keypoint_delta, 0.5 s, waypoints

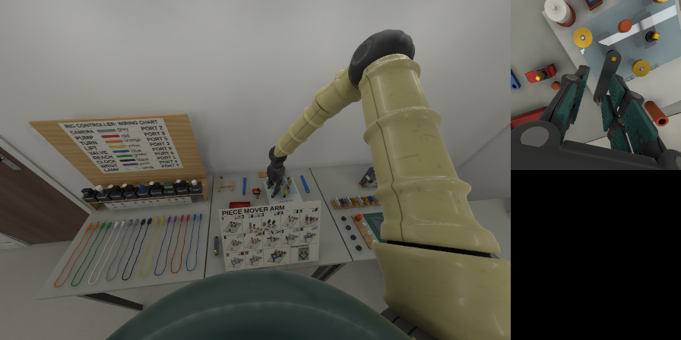R 105 743 616, 0 100 0, 82 1 -57, 28. Base. Head -5 45. Camera 851, 0 71 71, 100 0 0

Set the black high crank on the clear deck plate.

R316494415508503483522497514
